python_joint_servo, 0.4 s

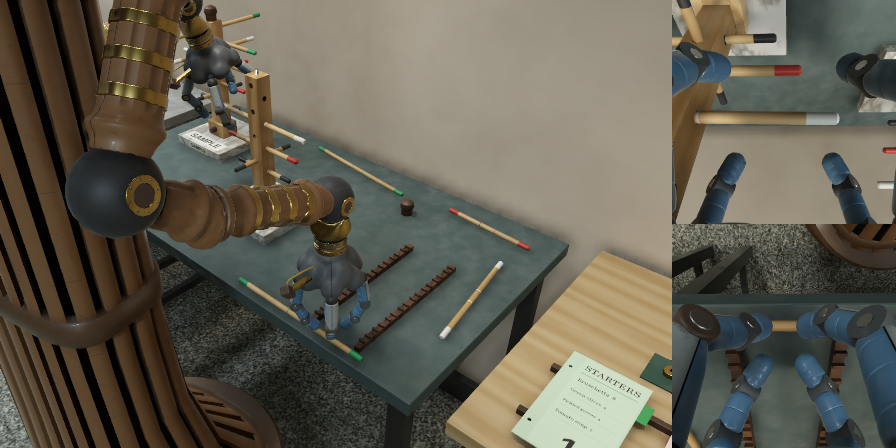R joints -12 -43 20 110 14 -69 -43, 180 -372 814, 0 0 -100, 82 58 0, 36, tips 0 -28 179, 28 0 179, 0 28 179, -28 0 179. L joints -64 -18 37 125 5 -91 -24, 491 116 1037, 34 -7 -94, -52 82 -25, 119, tips 0 69 179, 70 0 179, 0 -70 179, -69 0 179. Torso joints 656. Camera -573 -857 1657, 70 44 -56, 53 -84 1
right.servo_j([-0.216, -0.753, 0.343, 1.921, 0.250, -1.208, -0.745])
right.gripper.move(0.036)
right.move_thumb(0.000, -0.028, 0.179)
right.move_index(0.028, 0.000, 0.179)
right.move_middle(0.000, 0.028, 0.179)
right.move_ring(-0.028, 0.000, 0.179)
left.servo_j([-1.125, -0.322, 0.640, 2.189, 0.080, -1.591, -0.411])
left.gripper.move(0.119)
left.move_thumb(0.000, 0.069, 0.179)
left.move_index(0.070, 0.000, 0.179)
left.move_middle(0.000, -0.070, 0.179)
left.move_ring(-0.069, 0.000, 0.179)
torso.move(0.656)

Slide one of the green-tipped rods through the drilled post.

right.servo_j([-0.216, -0.752, 0.343, 1.918, 0.250, -1.206, -0.745])
right.move_index(0.029, 0.000, 0.179)
right.move_ring(-0.029, 0.000, 0.179)
left.servo_j([-1.128, -0.353, 0.668, 2.228, 0.111, -1.607, -0.418])
left.gripper.move(0.120)
left.move_thumb(0.000, 0.070, 0.179)
left.move_index(0.069, 0.000, 0.179)
left.move_ring(-0.070, 0.000, 0.179)
torso.move(0.657)
